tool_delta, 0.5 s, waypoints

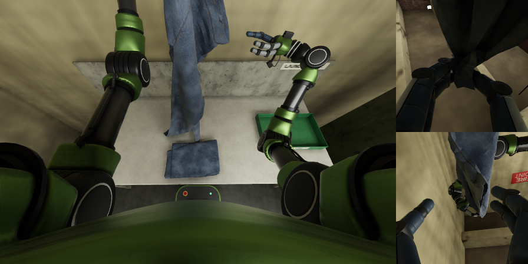R 208 292 535, -99 -15 3, -1 -10 -99, 84, tips 0 -52 146, 12 50 147, -12 50 146. L -50 -25 483, 43 -42 -80, 88 0 47, 0, tips 0 5 145, 12 -7 147, -12 -7 148. Base. Head 0 63. Camera 984, 0 89 45, 100 0 0

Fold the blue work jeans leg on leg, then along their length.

R505554534524480487501t500500500i500500500m500500500 L499499501500499500500t500474484i500523488m500523488 B500500500
